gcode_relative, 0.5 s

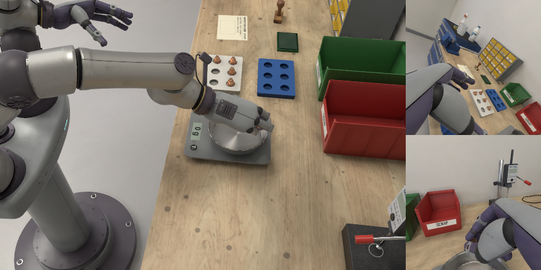R 721 -84 1011, 52 41 -75, 77 -61 20, 4, tips 18 41 136, 23 58 137, 5 65 138, -11 28 71. L 351 113 1116, 87 -30 -38, -29 -95 9, 106, tips 17 12 136, 28 -115 137, 6 -116 138, -18 -116 134. Camera 614 -694 1674, -3 64 -77, 100 5 0

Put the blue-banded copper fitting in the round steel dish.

T1 G91 G1 X-39.1 Y18.0 Z-46.0 A-0.8 B0.7 C0.5 S0.0
T1 M100 (thumb) 0.1 1.1 0.1
T1 M100 (index) -0.1 -1.3 -0.4
T1 M100 (middle) 0.0 -1.2 -0.1
